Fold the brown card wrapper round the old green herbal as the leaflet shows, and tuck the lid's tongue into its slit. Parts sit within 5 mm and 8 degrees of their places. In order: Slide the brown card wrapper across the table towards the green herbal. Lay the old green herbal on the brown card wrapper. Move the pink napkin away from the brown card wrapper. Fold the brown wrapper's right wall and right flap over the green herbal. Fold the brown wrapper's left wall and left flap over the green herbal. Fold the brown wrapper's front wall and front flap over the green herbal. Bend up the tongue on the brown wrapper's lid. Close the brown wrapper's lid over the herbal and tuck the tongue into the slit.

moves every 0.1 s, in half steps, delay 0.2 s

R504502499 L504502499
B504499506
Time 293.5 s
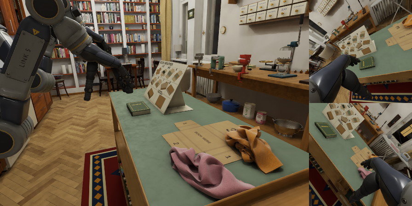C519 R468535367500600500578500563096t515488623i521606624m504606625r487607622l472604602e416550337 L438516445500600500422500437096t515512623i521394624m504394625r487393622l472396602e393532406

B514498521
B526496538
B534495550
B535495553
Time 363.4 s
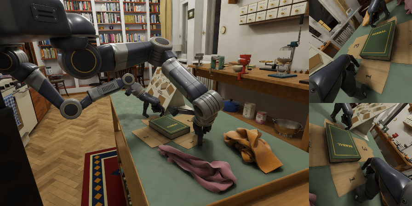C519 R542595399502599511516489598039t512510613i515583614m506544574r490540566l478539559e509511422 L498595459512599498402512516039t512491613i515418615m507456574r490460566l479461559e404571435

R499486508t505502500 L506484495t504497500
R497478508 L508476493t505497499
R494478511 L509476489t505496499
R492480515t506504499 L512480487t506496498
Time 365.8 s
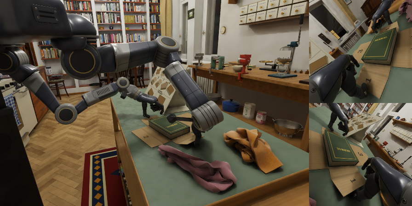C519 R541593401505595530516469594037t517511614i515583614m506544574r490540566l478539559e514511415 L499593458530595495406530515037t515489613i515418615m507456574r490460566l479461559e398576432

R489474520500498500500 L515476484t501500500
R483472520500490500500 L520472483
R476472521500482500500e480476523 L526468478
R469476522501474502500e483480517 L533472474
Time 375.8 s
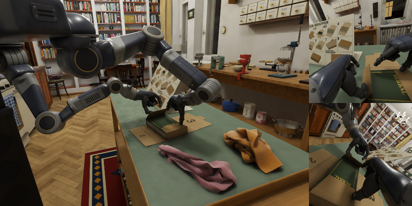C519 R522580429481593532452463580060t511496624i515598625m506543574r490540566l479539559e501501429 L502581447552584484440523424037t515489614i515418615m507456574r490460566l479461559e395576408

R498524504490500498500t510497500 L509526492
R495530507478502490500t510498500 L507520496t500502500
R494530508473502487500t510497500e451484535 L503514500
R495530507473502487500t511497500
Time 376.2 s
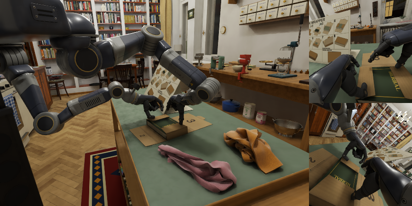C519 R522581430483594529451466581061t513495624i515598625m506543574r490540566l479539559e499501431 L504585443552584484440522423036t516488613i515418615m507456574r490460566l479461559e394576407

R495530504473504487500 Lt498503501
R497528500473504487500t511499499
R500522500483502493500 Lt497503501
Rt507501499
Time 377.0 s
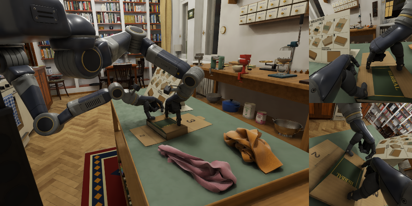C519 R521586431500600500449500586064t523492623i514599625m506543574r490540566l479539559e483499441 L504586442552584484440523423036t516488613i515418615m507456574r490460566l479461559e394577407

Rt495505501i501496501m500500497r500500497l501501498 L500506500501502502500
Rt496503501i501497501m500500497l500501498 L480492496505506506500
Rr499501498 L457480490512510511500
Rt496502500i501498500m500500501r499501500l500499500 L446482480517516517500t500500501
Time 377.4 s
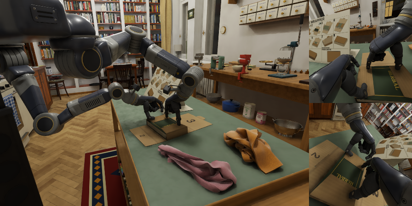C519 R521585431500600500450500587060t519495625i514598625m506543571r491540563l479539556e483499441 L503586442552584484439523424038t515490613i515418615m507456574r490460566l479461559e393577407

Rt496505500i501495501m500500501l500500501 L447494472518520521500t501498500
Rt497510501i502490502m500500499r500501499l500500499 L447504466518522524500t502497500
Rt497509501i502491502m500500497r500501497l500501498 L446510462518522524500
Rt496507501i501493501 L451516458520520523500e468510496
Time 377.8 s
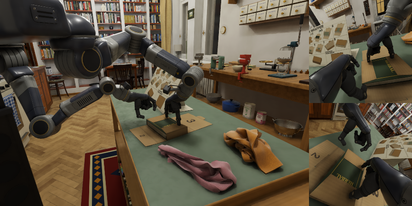C519 R521585431500600500450500587061t519495625i514598625m506543570r490541561l479540556e483499441 L491582438540591489429523433040t514492614i515418615m507456574r490460566l479461559e388580408

Rt497505501i501495501m500501498 L459524456519520526500e472506498
Rt497503501i501497501m500501500r500500501 L470536450519520526500e479508510
Ri501498501m500500501l501499501 L478544450518516524500e484510512
Rt497502500m500499503r500499502l501499502 L489532469510510515500
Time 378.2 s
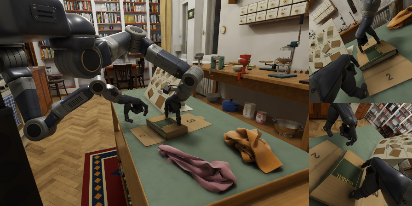C519 R521585431500600500450500587060t518496625i514597625m506544567r490542559l478541554e483498441 L479585429522597498416518449037t515489613i515418615m507456574r490460566l479461559e382582408

Rt497504500i501496501r500499502 L502512490502504506500
Rt497508501i501491501m500500501r500500501
Rt497510501i501489501m500501498r500501498l500501498 L504504502
Rt497508501i501492501m500500497
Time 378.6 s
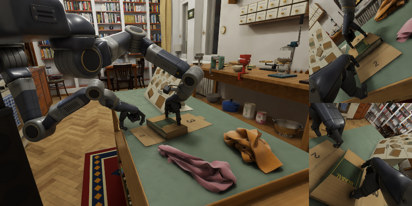C519 R521585431500600500450500587059t518496625i514598626m506543569r490541561l479540555e483498441 L475591422511599505411512457037t515489613i515418615m507456574r490460566l479461559e381583409

Rt497506501i501495501m500500497r500500497 L504504502
Rt497503501i501497501r500500499 L505504503
R506516498t497502500i501498501m500500501r500500501l500500501 L511514509
R507516496t497501500i501499501m500500503r500500502l500499502 L515524514
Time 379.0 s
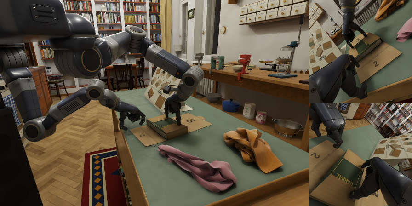C519 R521585431500600500450500587058t518497625i514597625m506544566r490542559l479541553e483498441 L475591422511599505411512457037t515489613i515418615m507456574r490460566l479461559e381583409

R509516495t497502500i501497501r500500503 L512526511
R509516492t497503501i501496501r500500501 L510520505
R509516492t497504501i501494501m500500499 L511514504
R509516492t498505500i501493501m500500498r500500498l501501499 L515508505
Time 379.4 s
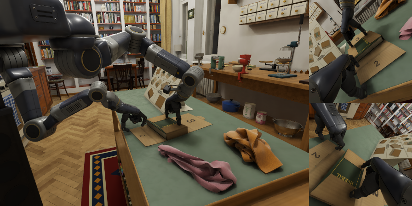C519 R521585430500600500450500587058t518498625i514597626m506544568r490541560l478540555e483499441 L477594424511599505411512457037t515489613i515418615m507456574r490460566l479461559e381583410

R510516494t498507500i501490501m500500497r500500497l501501498 L518508508
Rt498509500i501488501m500500497 L515508508
Rt498505500i500492501r500501497l500501498 L510506505
Rt498501500i500496501m500501498l500501498 L508506503
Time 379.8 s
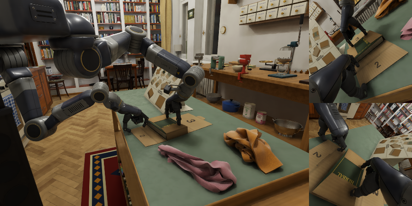C519 R521585429500600499450501586052t517502626i515595626m506544567r490541560l479540554e483499441 L479595425511599505410512457037t515489613i515418615m507456574r490460566l479461559e382582409

Rt498499500i500499500 L510496505t500498500
Rt498497500i500501500m500500501r500500501l500500501 L511484506
Rt498496500i500502500m500500503r500499502l500499502 L512476505t500497499
Ri501503500m500499504r500499503l500499503 L514478507t500496499
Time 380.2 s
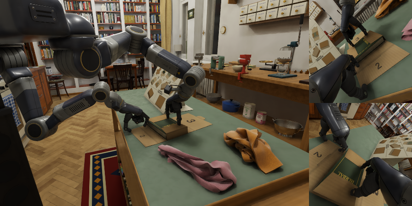C519 R522585429500600500450500586051t517503626i515592627m506544564r490542557l479542552e484499440 L479594426510599505410511457039t515491614i515418615m507456574r490460566l479461559e383582409

Rt498496499i501504499m500500504r500499503l501499503 L518480508
Rt498500500i501501500r500500503 L519482510t500495498
Rt499505500i501497500m500500501r500500501 L519486510t500494498
Rt499504500i501498500m500500498r499501499l500500499 L521488509
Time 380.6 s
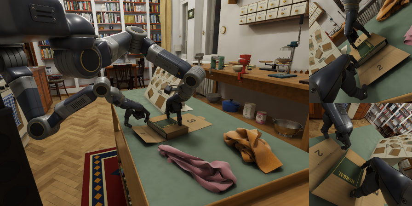C519 R522585429500600500450500587055t516499625i514594626m506544568r490541560l478540555e484499440 L481589427511599505410512457040t515492614i515418615m507456574r490460566l479461559e387580408

Rt499502500i501499500m500500498 L522490510t501494498
Rt499501500i501500500m500500499r500500499 L522492510t501494498
Rt499500500i501501500m500500501r500499501 L515500508
Ri502502500m500500502l500500501 Lt502495498
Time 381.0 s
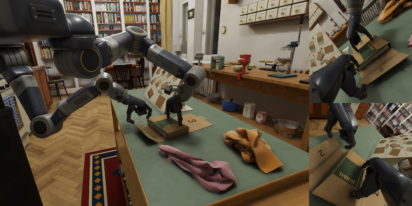C519 R522585429500600500450500587056t516498625i514594626m506544567r490542560l479540555e484499440 L483585428511599505410512457038t514490614i515418615m507456574r490460566l479461559e391578408

Rm500500503r500500502l500500502 L508510503
Rt500499500r500500502 Lt502497500
Ri501502500m500500502r500500502l501499502
Lt502499501
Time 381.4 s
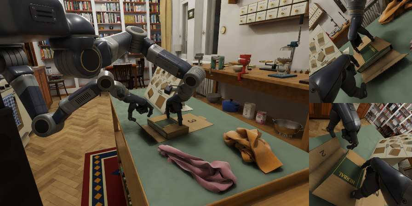C519 R522585429500600500450500587056t516498625i513594626m506544569r490541561l478540555e484499440 L484584429511599505410511457035t514487612i515418615m507456574r490460566l479461559e392578408

Ri501502500m500500501r500500501 Lt502498501
Rm500500501l500500501
Rt499500500r500500501 Lt502497501
Rm500500501
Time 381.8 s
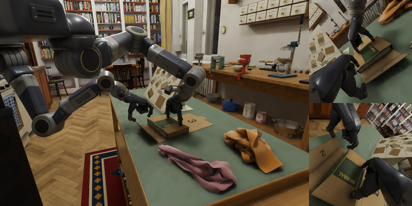C519 R522585429500600500450500587058t516496625i514595626m506544571r490541563l479539557e484499440 L484584429511599505410512457037t514489612i515418615m507456574r490460566l479461559e392578408

hold
Lt503496501
hold
L494510502498490494500
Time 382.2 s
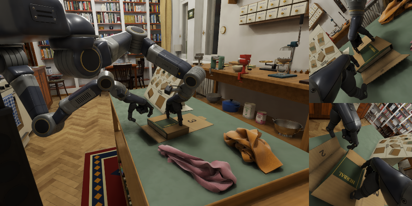C519 R522585429500600500450500587059t516496625i514596626m506544572r490541564l479539558e484499440 L484584429511599505410512457038t515490613i515418615m507456574r490460566l479461559e392578408

L477510501495480488500
L470516499494474487500t502495500
L469522501495474488500t499500500
L474526504496474490500t498502500
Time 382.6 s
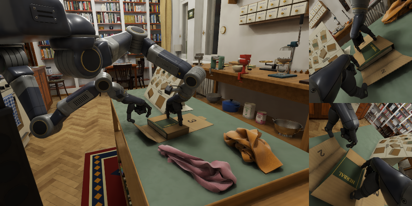C519 R522585429500600500450500587059t516496625i514596626m506544572r490541564l479539558e484499440 L482585429514599504414514451036t517488614i515418615m507456574r490460566l479461559e388580408

L480530504496472490500
L487534506496472490500t499502500e462514520
L495536510496474490500e471510522
L506528513498482494500e489506515
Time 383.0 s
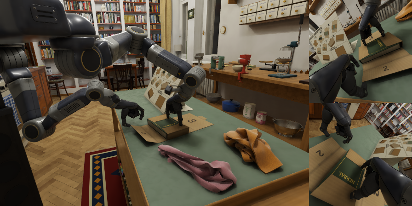C519 R522585429500600500450500587059t516496625i514596626m506544572r490541564l479539558e484499440 L476589429521598504426519436035t516488614i515418615m507456574r490460566l479461559e378584410

L519514513e505500509
L527508516t499501500
L533508519498500501500
L531506521495500494500
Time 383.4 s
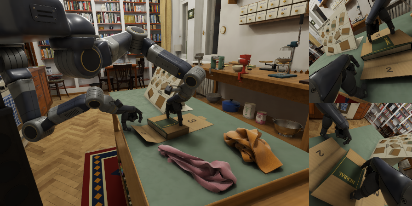C519 R522585429500600500450500587059t516496625i514596626m506544572r490541564l479539558e484499440 L475594431527596506439522424037t515489614i515418615m507456574r490460566l479461559e377585413

L528504520487502485500
L525504520483502480500
L521500519480502477500
L519494516479502476500
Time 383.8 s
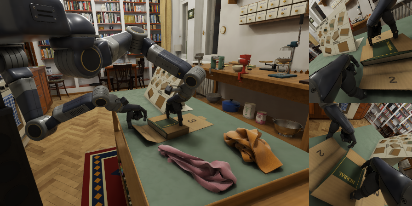C519 R522585429500600500450500587059t516496625i514596626m506544572r490541564l479539558e484499440 L482594435532595501439521423038t514490614i515418615m507456574r490460566l479461559e380584413

L515488511482504476500t501499500
L513482509488504484500t501499499
L516478510
L523474512499500498500t502498499
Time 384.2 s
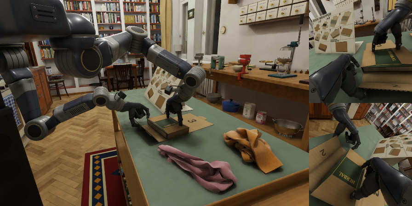C519 R522585429500600500450500587059t516495625i514596626m506544572r490541564l479539558e484499440 L486592437548587487441520422038t514490614i515418615m507456574r490460566l479461559e376585415

L526476515
L530480519
L534486521
L537492521
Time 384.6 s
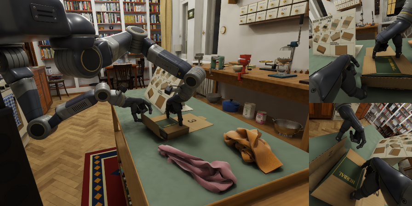C519 R522585429500600500450500587060t516495625i514596626m506544572r490541564l479539558e484499440 L490586439550585484441521422038t515490613i515418615m507456574r490460566l479461559e380584415

L538498520
L534506518t500498500
L529512515
L520516511
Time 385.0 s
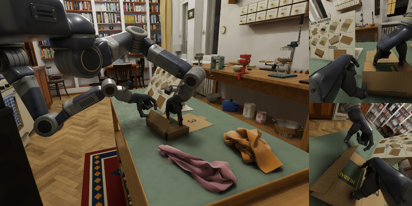C519 R522585429500600500450500587060t516495624i514596626m506544572r490541564l479539558e484499440 L496583443550585484441520422038t516490613i515418615m507456574r490460566l479461559e389581415

L515522508
L507520502
L497516497
L496514495t499499500
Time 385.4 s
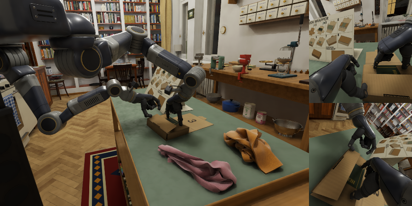C519 R522585429500600500450500587060t516495624i514596626m506544572r490541564l479539558e484499440 L500584445550585484441520422037t516489613i515418615m507456574r490460566l479461559e391579415

L499518498
Lt497502500
L503514500
L503514500t496503501
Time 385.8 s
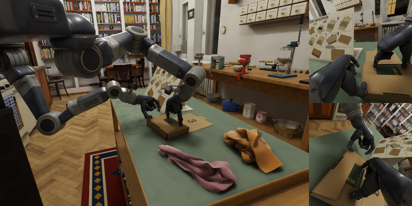C519 R522585429500600500450500587060t516495624i514596626m506544572r490541564l479539558e484499440 L500586445551585484442520421034t517486613i515418615m507456574r490460566l479461559e390580415

Lt496504501
hold
Lt495505502
Ri501501500m500500501 Lt495506502
R503506500t499500500r500500501l500500501 Lt494506502
R506494500t499502500i501499500m500500502r500499502 Lt494506501
R527486519t500505501i501496501m500500501 Lt494506501
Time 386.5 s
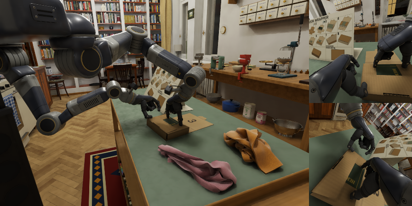C519 R522585429500600500450500587060t515495624i514597626m506544573r490541564l479539558e484499440 L500586445551585484442520421035t517487613i515418615m507456574r490460566l479461559e390580415

R554486541500502500500t501524502i502477502m500500498r500500499l501500499e508488493 Lt494506501
R574496552t502541497i503460497m500500497r500500497l501500497e521496487 Lt494507501
R585506553500502500500t500499499i500502499m500500501r500500501l500500501e532512483
R591512551t500487498i499514497r500500502l500500502e543522476
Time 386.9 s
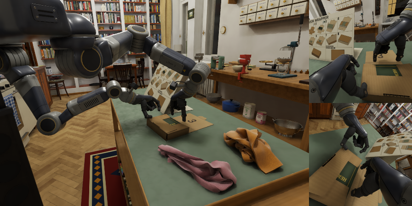C519 R529582435500600500450500587041t515508626i516584628m506544573r490540565l479539558e485498440 L500586445551585484442520421036t516488613i515418615m507456574r490460566l479461559e390580415

R593516549t499481496i498518493
R593520549t500498493i500502494 Lt493507500
R589524548t500512499i500489500m500500498r500500498l500500499
R572534538t500499498i500499496m500499500r500500499l501500500
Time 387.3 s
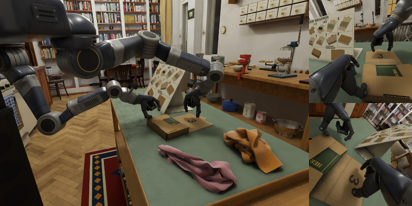C519 R548584446499600499451500587043t516506623i515586622m506544574r490540566l479539560e496504434 L500585445551584484442520421036t516489614i515418615m507456574r490460566l479461559e390580415

R552544526t500500493i500499493m500499500
R530534516t500506496i501496499m499500500l500500499 Lt494506500
R514518507t499498497i500504500m500501500r500500501l500500501
Rt500502499i500498499l499500500 Lt494505500
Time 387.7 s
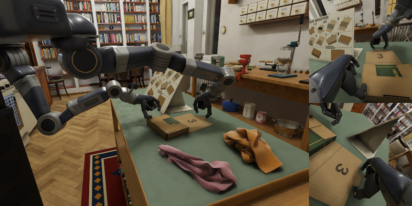C519 R561591453499600499451500587037t516510618i515582617m506543574r490540565l479539559e508516423 L500585445551584484442520421037t515489613i515418615m507456574r490460566l479461559e390580415

Rt501512496i501487493m500500498r500500498l500500499
Rt500498498i500502498m500500501r499500500l501500500 Lt495504499
Rt500503499i500499500m500499500r500500499l501500500
Rt499491499i499510500m500500501r500500501 Lt495505499
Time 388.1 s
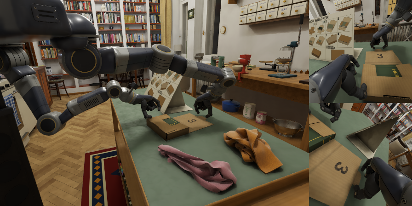C519 R562592453500600500451500587025t516519616i516574615m506544573r490540565l478539559e509518421 L500585445551584484442520421038t514490613i515418615m507456574r490460566l479461559e390580415

Rt500501500i500498498
R504508502t500502501i500497499m500500499r500500499l500500499 Lt495506500
R501520502t500501501i500499500r500500499
R501528502t500496500i500504501m500500501r500500501l500500501 Lt495506500
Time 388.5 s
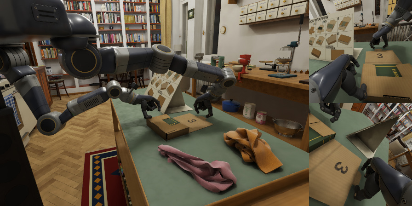C519 R562592453500600500451500587033t515514615i515580615m506543574r490540566l479539559e509518421 L500586445551585484442520421038t514490611i515418615m507456574r490460566l479461559e390580415

R503528500t500494499i500507501m500500501l500500501 Lt495506500
R506524500t500497497i500504500r500500501 Lt495506500
R506522500t500501499i500498499m500500499r500500499l500500499
R506524500t500506499i500493498m500500497r500500497l500500497 Lt496505500
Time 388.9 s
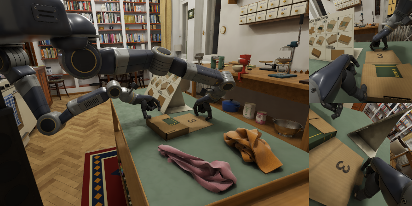C519 R561595453500600500451500587035t515513614i515582615m506543574r490540566l479539560e509520421 L500586445551585484442520421040t514492611i515418615m507456574r490460566l479461559e390580415

R506526500t501510499i501490498l501500497
R506528500i501491498m500500497r500500497
Rt501509499i501494498m500500497r500500497l501501498 Lt497504500
R506520500500500500500t501506499m500500497l501501498e495488510
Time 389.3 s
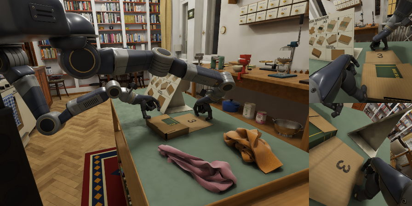C519 R561596453501600500451500587032t515513612i515577613m506543572r490540564l478539557e509521420 L500585445551585484442520421041t514493611i515418615m507456574r490460566l479461559e390580415

R506506500503500497500m500500497r500500497l500500498
R503486500506500492500i500496498m500500497r500500497l500500498 Lt497504501
R499458498511500480500
R489434494515500471500m500500497r500501497l500501498 Lt498503501
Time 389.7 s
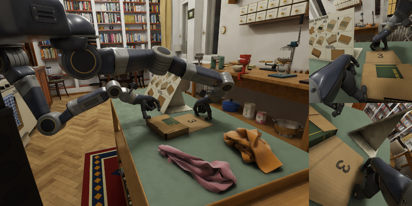C519 R561596453503600501451500587028t515517611i516576612m506544568r490540560l479540555e509520421 L500586445551585484442520421043t514495611i515418615m507456574r490460566l479461559e390580415

R477422488518500469500t500506498i501495498m500500497l500501498e431402555
R470424484518500469500e432404540
R466434479516500470500t501507494i501494495m500501498r499501499l500501499e433416529
R465446480516498470500t500494498i500499498m500500504r500500504l500499503e436436524
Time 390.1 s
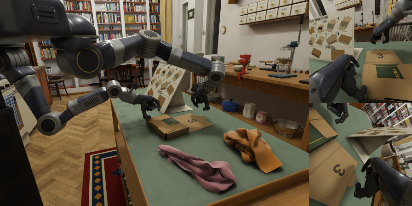C519 R558580452524596514451500587021t516522610i516571609m506544564r490541557l478541552e497504432 L500586445551585484442520421043t514495611i515418615m507456574r490460566l479461559e390580415

R520532511493500514500t501499498m500500511r500499509l501498508e518520493 L504504502500500500500
Rt500497500i500500501e542544485
Rt501504498i501496499m500500504r500500503l500500503
Rt500507498i501493498m500500497r500500497l500500498 Lt499501501
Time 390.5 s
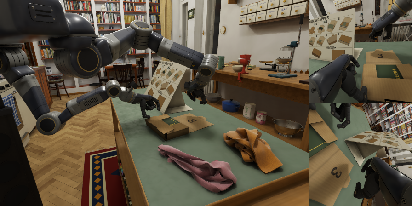C519 R556576451530594517451500587020t516521607i517570607m506543571r490540563l479539557e491495436 L500585445551584483442520421045t513497611i515418615m507456574r490460566l479461559e391580415

Ri501494498m500500497r500500497l501500497 Lt500501501
R499500498500500497500t500499501i499504502m500500502r500500502l500500502 Lt501501500
R488486492505500488500m500500502r500500502l500500502
R473470484512500477500i499506502m500500502r500500502e444458524
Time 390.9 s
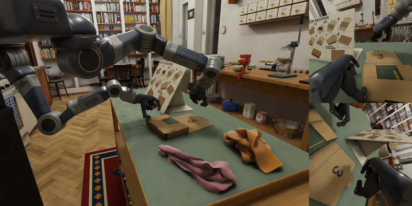C519 R557577451528595516451500587011t517528605i518563605m506543570r490540562l479539556e493498434 L500585446551584484442520421045t513497612i515418615m507456574r490460566l479461559e391580415

R462458480516498470500m500500502r500500502l500500501e434470531
R462456480516498470500e437482528
R467468481518500472500e447488522 Lt500501501
R472484482516500473500e442546537
